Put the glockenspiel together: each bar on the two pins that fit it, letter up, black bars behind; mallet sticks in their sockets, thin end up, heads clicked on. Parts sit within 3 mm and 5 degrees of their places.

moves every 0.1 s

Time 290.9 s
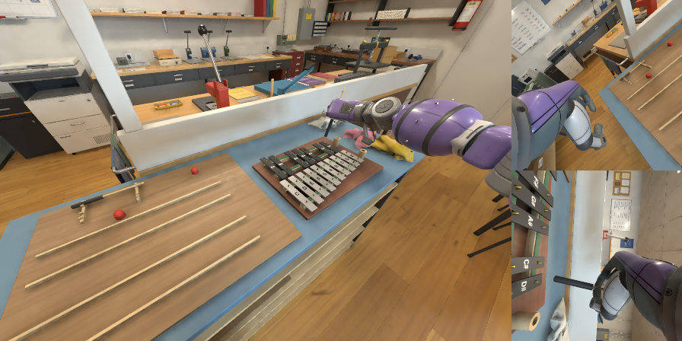C540 R580567416519548586408479532000t518537606i519552607m506545562r489543555e606539296 L370540250500600500543500410016t517475607i518431608m506456574r490459566e392532166 E474540

R531502512508496494500
R530508512506498496500
R522511509
R510507505e492511505
R503502501501500500500
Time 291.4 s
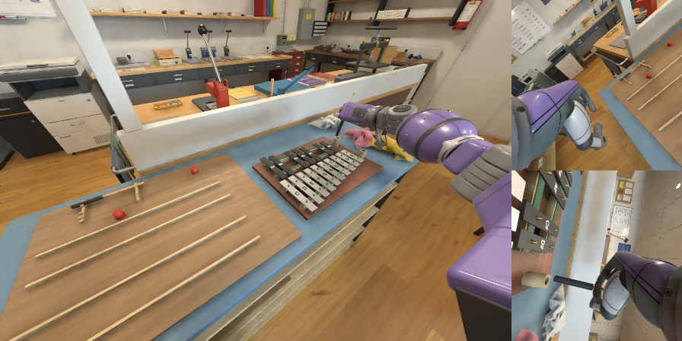C540 R592570421518540590406481527000t518537606i519552607m506545562r489543555e602547299 L370540250500600500543500410016t517475607i518431608m506456574r490459566e392532166 E474540

hold
Ri501494497
hold
R500501500499500497500
R501504500499500494500
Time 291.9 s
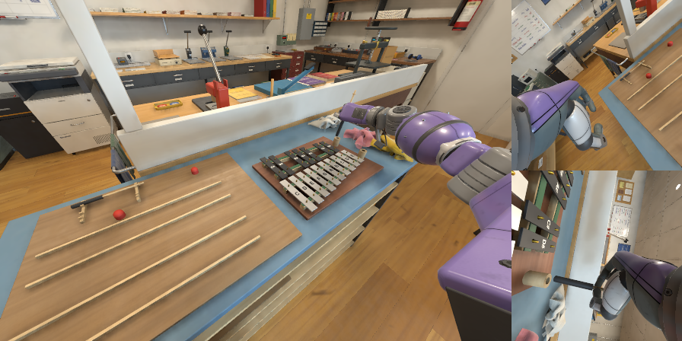C540 R592570421518539590405482527000t518537606i519552608m506545562r489543555e601547299 L370540250500600500543500410016t517475607i518431608m506456574r490459566e392532166 E474540

R502504500499500494500
hold
hold
hold
R500502500
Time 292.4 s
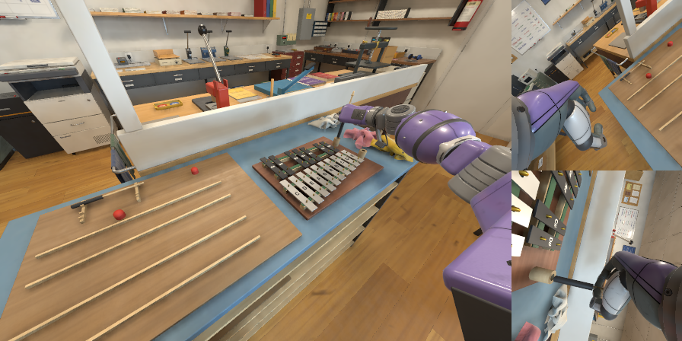C540 R593571421521539590405488527000t518537606i519552608m506545562r489543555e601547299 L370540250500600500543500410016t517475607i518431608m506456574r490459566e392532166 E474540

R500504499
R499505499
R500505500
R500505500
R500507500e497508500
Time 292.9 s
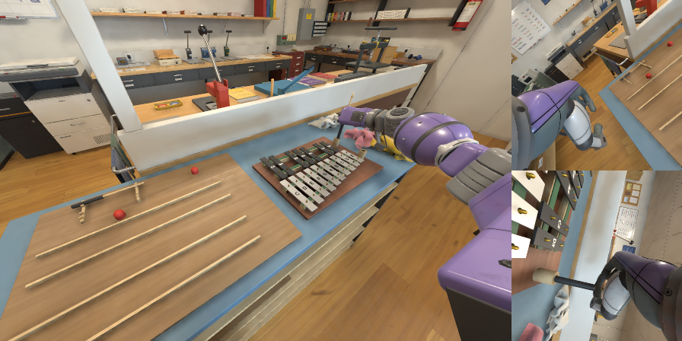C540 R593573421521539590405487527000t517537605i519552608m506545562r489543555e601548299 L370540250500600500543500410016t517475607i518431608m506456574r490459566e392532166 E474540

hold
hold
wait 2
R500503501
R500500501
R500501501
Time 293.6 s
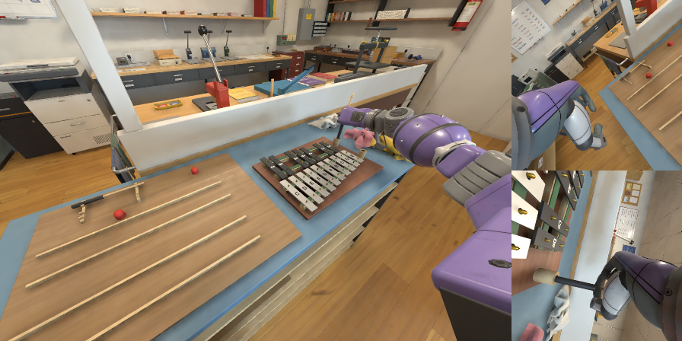C540 R593573421521539590405487527000t517537605i519552608m506545562r489543555e601549300 L370541250500600500543500410016t517475607i518431608m506456574r490459566e392532166 E474540

hold
R499502500
hold
hold
hold
R499500501501500501500
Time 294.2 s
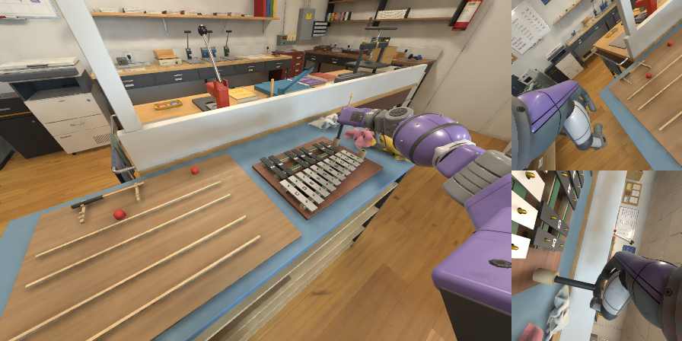C540 R593573421521539590405488527000t517537605i519552608m506545562r489543555e601549300 L370540250500600500543500410016t517475607i518431608m506456574r490459566e392532166 E474540

R499499501
hold
R500499500
hold
R500499500
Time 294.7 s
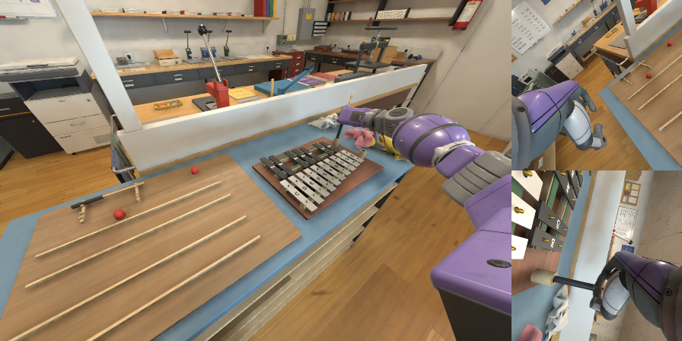C540 R592573421520538590405486527000t517537606i519552608m506545562r489543555e601550299 L370540250500600500543500410016t517475607i518431608m506456574r490459566e392532166 E474540

R500499500501500500500
R500498500502500501500
R501497499502500503500
hold
hold
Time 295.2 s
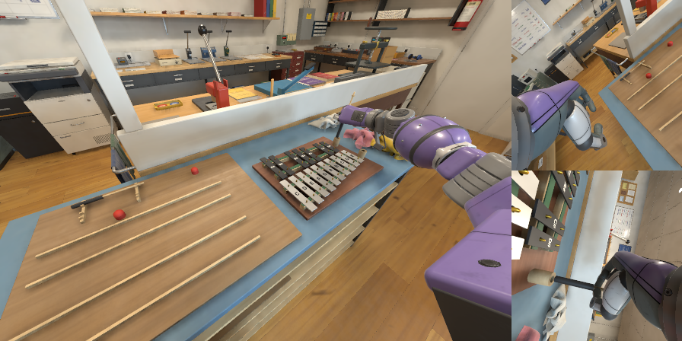C540 R593572421519537591405483527000t517537606i519552608m506545562r489543555e601550299 L370540250500600500543500410016t517475607i518431608m506456574r490459566e392532166 E474540

hold
R500500500499500498500
R500500500498500497500
R500500500498500497500
hold
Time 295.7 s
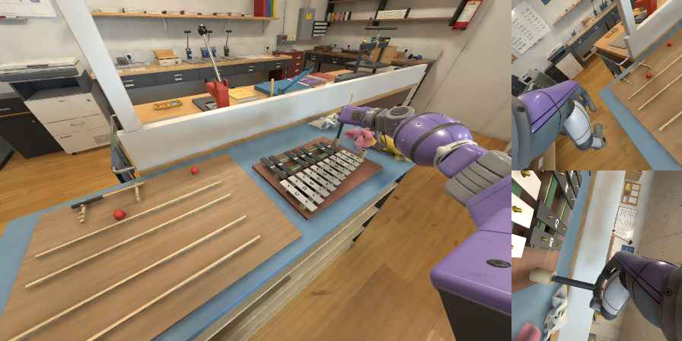C540 R593572421521538590405487527000t518537606i519552608m506545562r489543555e601549299 L370540250500600500543500410016t517475607i518431608m506456574r490459566e392532166 E474540

hold
hold
R500503500
R500506500
R500507500
R500506500
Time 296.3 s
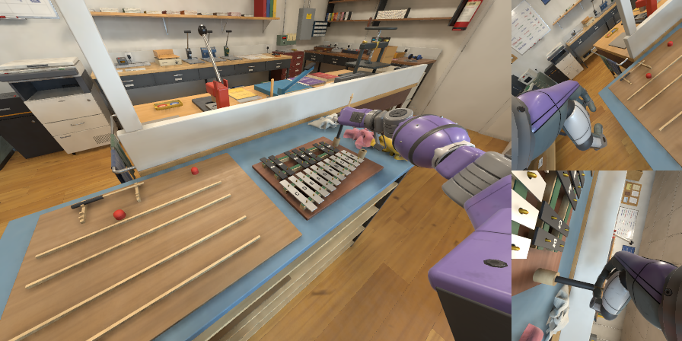C540 R593574421520538590405487527000t518537606i519552608m506545562r489543555e601550299 L370540250500600500543500410016t517475607i518431608m506456574r490459566e392532166 E474540

R500504500
hold
hold
hold
R500505500497500501500
R500509501494500502500
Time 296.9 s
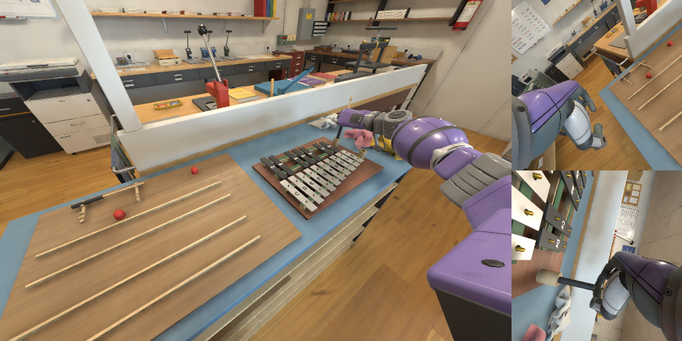C540 R593575421520539590405487527000t518537606i519552608m506545562r489543555e600550300 L370540250500600500543500410016t517475607i518431608m506456574r490459566e392532166 E474540

R500511501492500502500
R500511501492500502500
R500511500492500501500
R500510500493500501500
R500507500
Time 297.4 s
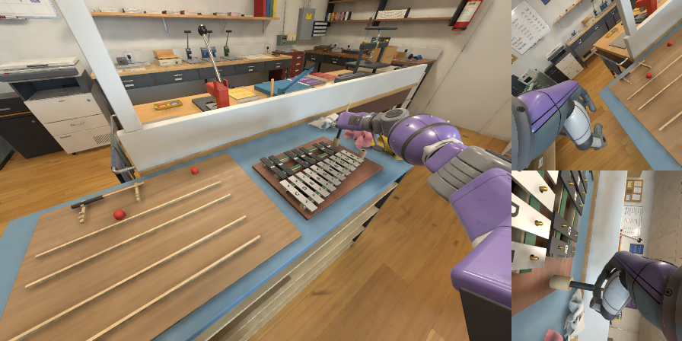C540 R593581421519551584405488529000t518537606i519552608m506545562r489543555e596550304 L370540250500600500543500410016t517475607i518431608m506456574r490459566e392532166 E474540

hold
R500501499499500500500
hold
Rt502507498i502493496
Rt501504498i501495497
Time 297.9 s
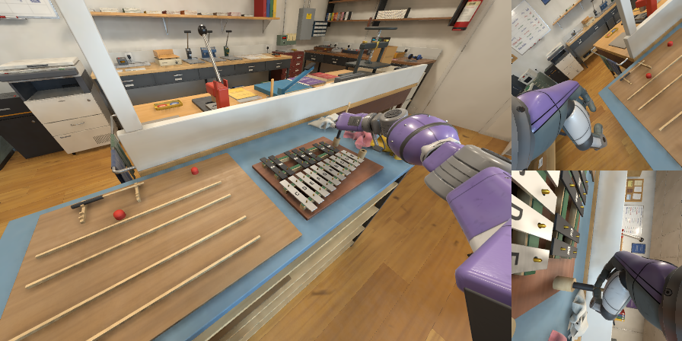C540 R593582421519553583405488529000t518536606i520552608m506545562r489543555e596549304 L370540250500600500543500410016t517475607i518431608m506456574r490459566e392532166 E474540

Rt500501499i499499499
R500500500t499500499i498501500
Rt500499500i500502500
Rt500498500i500502500
Rt500497500i499502500
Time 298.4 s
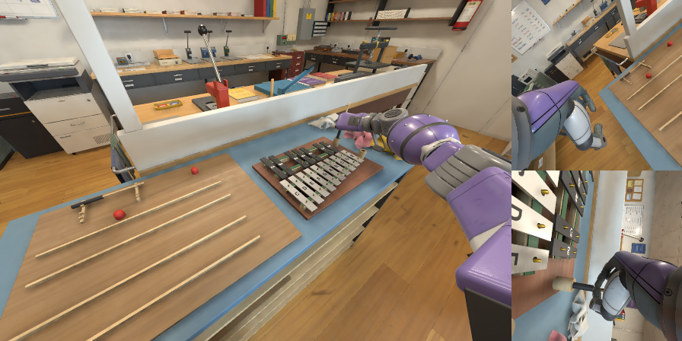C540 R593582421519553583405488529000t517535606i519554608m506545562r489543555e596549304 L370540250500600500543500410016t517475607i518431608m506456574r490459566e392532166 E474540

Rt500494501i499507500m500500502r500499502
Rt499490501i498513500m500499506r500499505
Ri499512500m500498507
Rt500496500m500499507r501499505
Rm500500505r501499505
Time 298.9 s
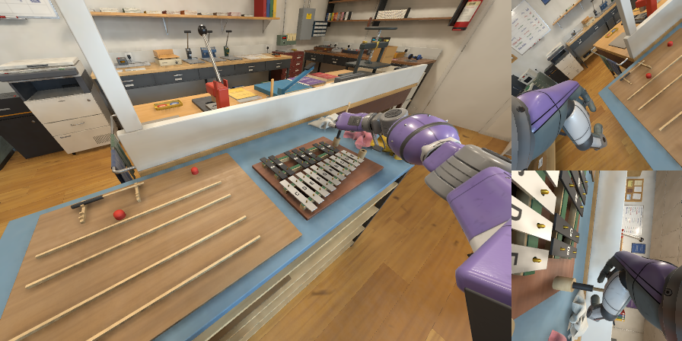C540 R593582421519553583405488529016t517524607i517568608m506543570r490542561e596549304 L370540250500600500543500410016t517475607i518431608m506456574r490459566e392532166 E474540

Rm500501504r500499504
R500500499r500499504
R499498495
R498496489r500499503
R497494483r500500501
